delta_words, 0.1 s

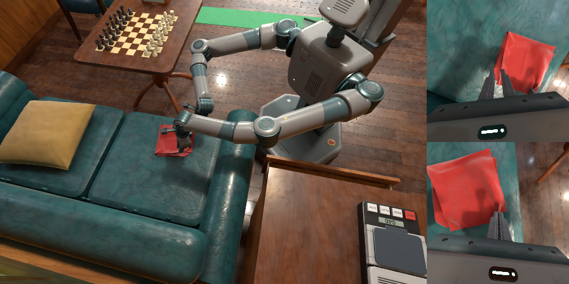R -168 1137 729, -34 94 10, 44 6 90, 2. L -219 1072 572, -23 97 1, -37 -10 92, 18. Camera 1604, -4 87 49, 100 5 0

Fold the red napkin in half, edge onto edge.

R up 1 away 1 tipaway 0 open 3 L right 0
